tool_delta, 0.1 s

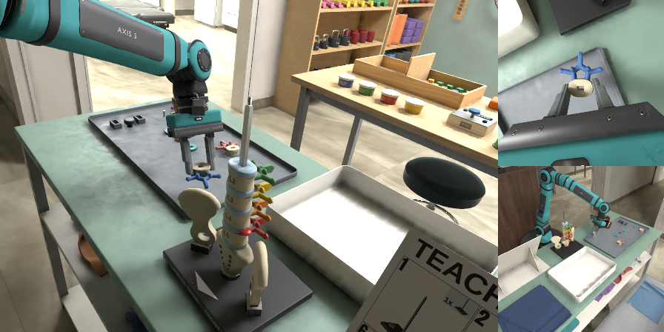R -64 431 691, 19 93 -33, -87 0 -50, 41. Camera 1268, 5 52 85, 99 -10 0

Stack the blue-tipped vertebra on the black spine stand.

R542500457482500546490
